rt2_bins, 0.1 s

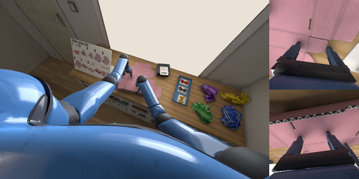R 556 60 19, 33 0 -94, -1 100 0, 80. L 648 236 16, 0 -4 -100, 2 100 -4, 89. Camera 89 15 826, 46 11 -88, 24 -97 0

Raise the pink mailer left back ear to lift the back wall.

0 128 128 128 128 128 128 38 128 128 127 128 128 128 12
